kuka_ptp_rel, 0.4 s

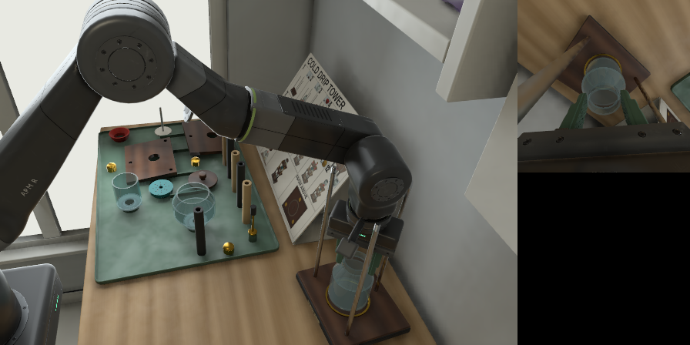R joints 0 54 56 6 66 -54, 717 -49 132, 7 9 -99, -78 63 0, 48. Torso joints 511. Base. Camera 416 -498 734, 19 76 -62, 97 -22 3

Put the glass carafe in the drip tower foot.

PTP_REL {A1 0.03, A2 0.39, A3 -0.08, A4 0.02, A5 -0.29, A6 -0.07}
GRIP(37.9)
